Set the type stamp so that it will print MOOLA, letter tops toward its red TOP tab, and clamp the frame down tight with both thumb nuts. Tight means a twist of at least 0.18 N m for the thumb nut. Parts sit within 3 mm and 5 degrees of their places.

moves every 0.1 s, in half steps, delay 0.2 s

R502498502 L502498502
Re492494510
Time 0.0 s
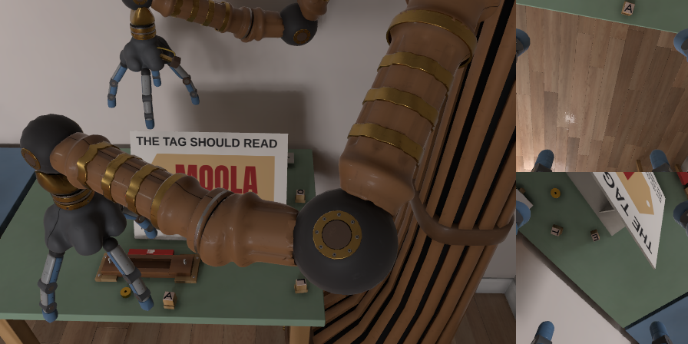C541 R423660510496600495400496491195t500390679i609500679m500609679r391500679e521624541 L424662374500600500562500579195t500610679i610500679m500390679r390500679e518589327

Re490492522
Re487488531
Re486486535
Re486484537
R503498504
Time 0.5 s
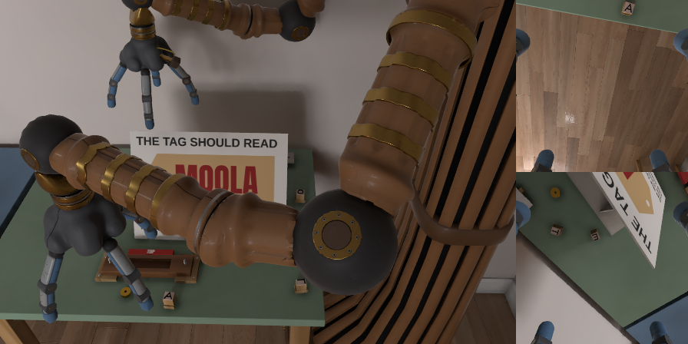C541 R423660509496600496400496491195t500390679i609500679m500609679r391500679e520622546 L424662373500600501562500579195t500610679i610500679m500390679r390500679e518589327

hold
hold
hold
hold
hold
B498503497
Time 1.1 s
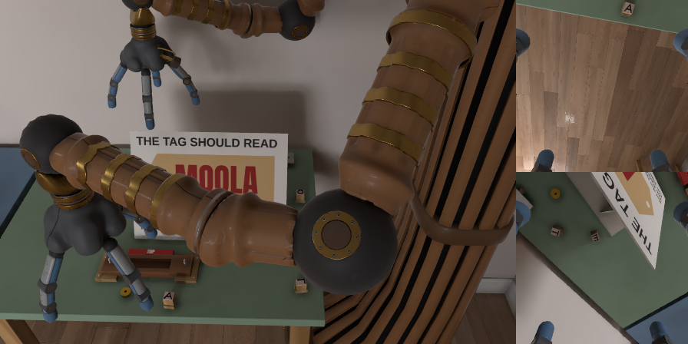C541 R424660509496600495400496492195t500390679i609500679m500609679r391500679e520622546 L424662374500600500562500579195t500610679i610500679m500390679r390500679e518589327

B493509488
B487517478
B481524469
B476531461
B471538453
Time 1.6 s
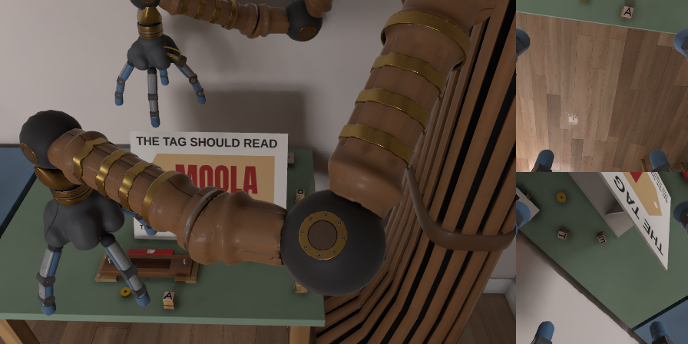C541 R431661513496600495400496498195t500390679i609500679m500609679r391500679e531622543 L423662378500600500567500575195t500610679i610500679m500390679r390500679e515589324

B468543446
B465547440
B464550436
B462553433
B461554432
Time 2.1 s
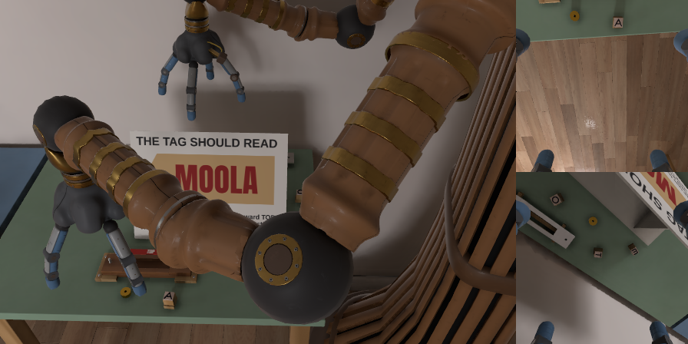C541 R462660518495600497402496519195t500390679i609500679m500609679r391500679e564622527 L424662388500600500581500559195t500610679i610500679m500390679r390500679e502589317

B461554432
B462553433
B464550436
B466546440
B469542446
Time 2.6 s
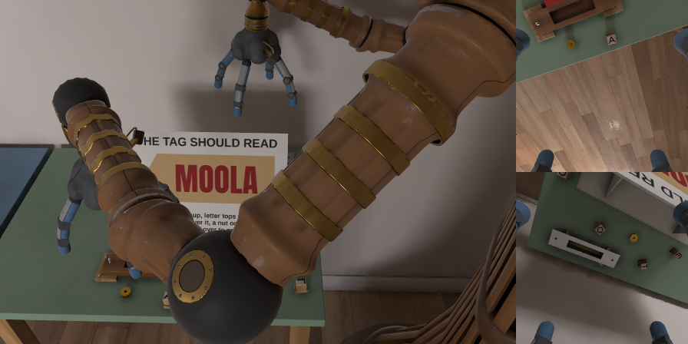C541 R501660516494600498411496546195t500390679i609500679m500609679r391500679e599622499 L428662401500600500594500533195t500610679i610500679m500390679r390500679e484589312

B472537453
B477530461
B482523469
B487517478
B492509488
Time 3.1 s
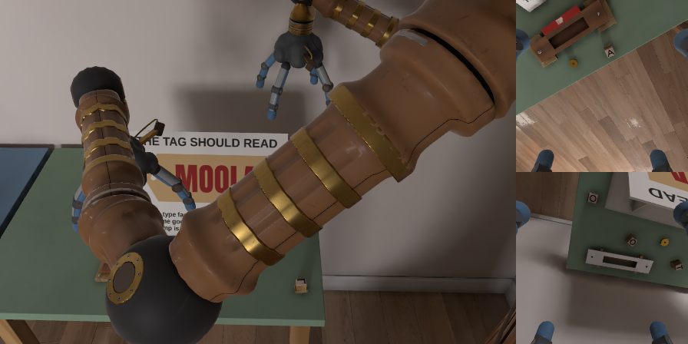C541 R520660511494600499419496559195t500390679i609500679m500609679r391500679e617622476 L432662408500600500598500519195t500610679i610500679m500390679r390500679e472589312

hold
hold
hold
hold
hold
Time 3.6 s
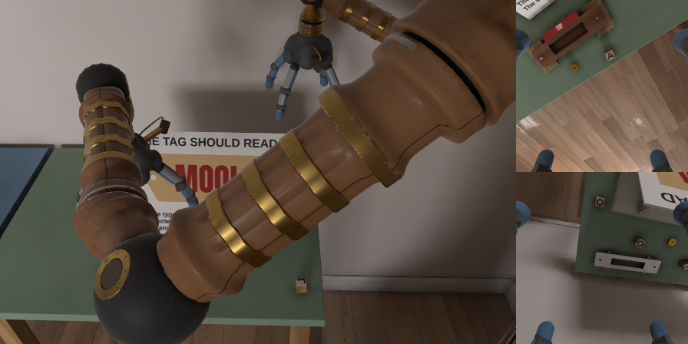C541 R523661511494600499420496561195t500390679i609500679m500609679r391500679e619622473 L432662410500600500599500517195t500610679i610500679m500390679r390500679e471589312

hold
hold
hold
hold
hold
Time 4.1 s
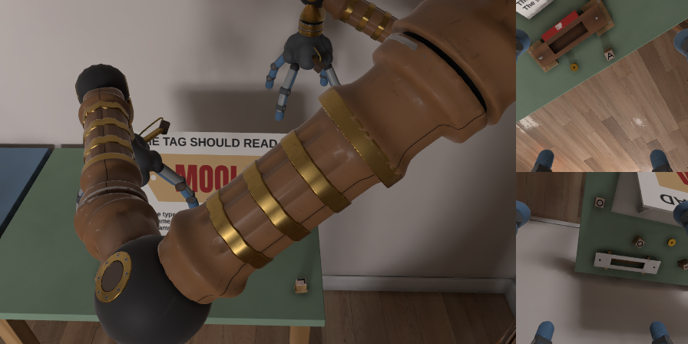C541 R523660510494600499420496560195t500390679i609500679m500609679r391500679e619622473 L432662409500600500599500517195t500610679i610500679m500390679r390500679e471589311

Re503492516
Re510486531
Re513484536
Re513482538
R504498499e511480541
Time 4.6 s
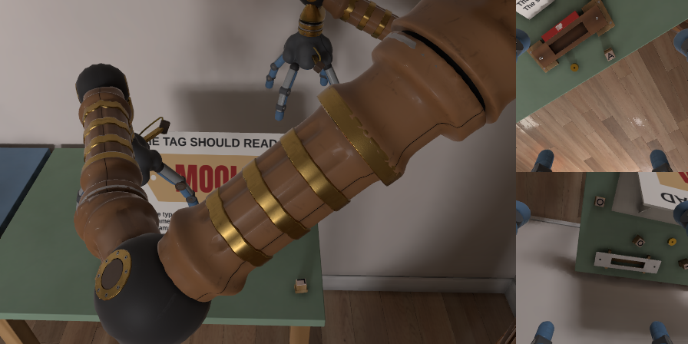C541 R523660510494600499420496560195t500390679i609500679m500609679r391500679e622620477 L432662409500600500599500517195t500610679i610500679m500390679r390500679e471589311

Re512478543
Re512474543
Re512472543
Re510472545
Re510470545
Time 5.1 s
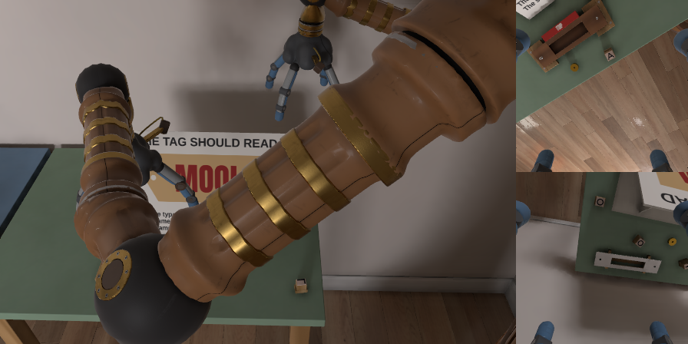C541 R523660510494600500421496561195t500390679i609500679m500609679r391500679e626615488 L432662409500600500599500517195t500610679i610500679m500390679r390500679e471589311

Re510466545
Re508464545
Re506462546
Re504460546
Re504458544
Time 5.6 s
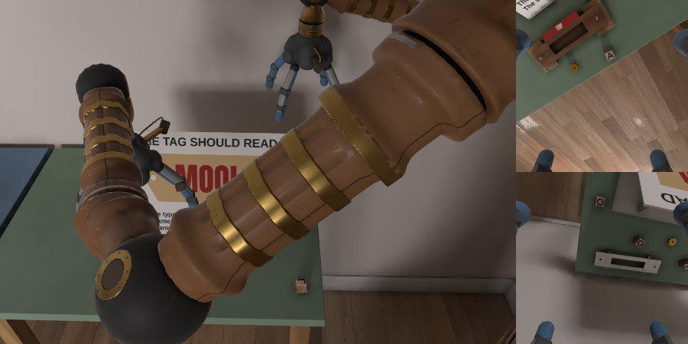C541 R523661510494600500420496560195t500390679i609500679m500609679r391500679e630606499 L432662409500600500599500517195t500610679i610500679m500390679r390500679e471589311

R504496499t500502500i498500500m500498500r502500500e503456542 L504496497t500498500i498500500m500502500r502500500
R513482494503500504500t500508500i492500500m500492500r508500500e516462536 L511478492503502508500t500492500i492500500m500508500r508500500
R526468485506500509500t500512500i488500500m500488500r512500500e534482520 L522460484509506517500t500488500i488500500m500512500r512500500
R546464472513500514500t500511500i489500500m500489500r511500500 L541454468513510528500t500489500i489500500m500511500r511500500e525494424
R564470460517500517500t500508500i489500500m500489500r511500500 L559456453517514538500t500492500i489500500m500511500r511500500e522464397
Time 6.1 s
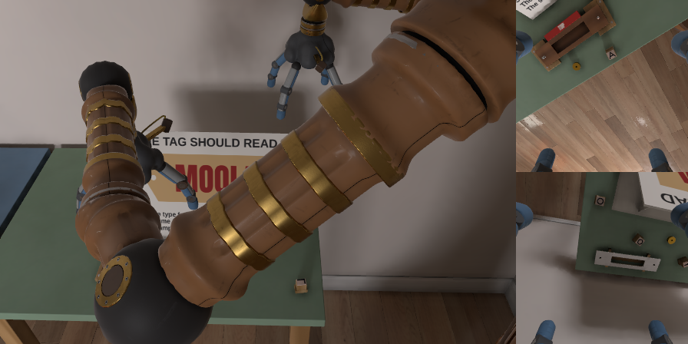C541 R526656508490599504421490560180t500400679i600500679m500600679r400500679e636597509 L435657407491599505599508514180t500600679i600500679m500400679r400500679e473589306

R576476450518500519500t500505500i489500500m500489500r511500500e596506489 L575458440512520532500t500495500i489500500m500511500r511500500e520450393
R589484442517500517500t500505500i489500500m500489500r511500500e604490494 L589466429501524518500t500495500i489500500m500511500r511500500e527458410
R595492439512500510500t500506500i489500500m500489500r511500500e598494483 L593478429493526507500t500494500i489500500m500511500r511500500e528464426
R595498441t500507500i489500500m500489500r511500500e583500477 L591488427487526498500t500493500i489500500m500511500r511500500e521460437
R593504441497500496500t500508500i489500500m500489500r511500500e573496479 L583500432487524494500t500492500i488500500m500512500r511500500e507448448
